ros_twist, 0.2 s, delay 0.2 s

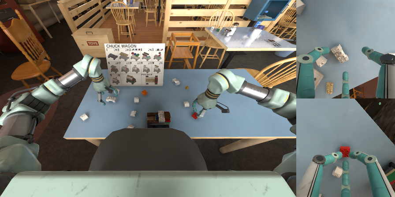R 398 -299 775, -5 2 -100, -16 99 3, 20, tips 0 -18 146, 16 9 146, -15 9 146. L 509 265 784, 0 0 -100, -99 16 0, 92, tips 0 54 146, 46 -27 147, -47 -27 147. Base. Head 0 52. Camera 101 0 1286, 62 0 -79, 0 -100 0

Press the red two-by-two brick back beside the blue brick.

right_twist: {linear: {x: 0.001, y: -0.001, z: -0.016}, angular: {x: 0.01, y: -0.02, z: 0.64}}
right_gripper: {position: 0.021}
right_thumb: {thumb_x: 0.000, thumb_y: 0.000, thumb_z: 0.000}
right_index: {index_x: 0.000, index_y: 0.000, index_z: 0.000}
right_middle: {middle_x: 0.000, middle_y: 0.000, middle_z: 0.000}
left_twist: {linear: {x: 0.000, y: 0.000, z: 0.000}, angular: {x: 0.00, y: 0.00, z: 0.00}}
left_gripper: {position: 0.092}
left_thumb: {thumb_x: 0.000, thumb_y: 0.000, thumb_z: 0.000}
left_index: {index_x: 0.000, index_y: 0.000, index_z: 0.000}
left_middle: {middle_x: 0.000, middle_y: 0.000, middle_z: 0.000}
cmd_vel: {linear: {x: 0.000, y: 0.000}, angular: {z: 0.00}}
head: {pan: 0.00, tilt: 0.00}
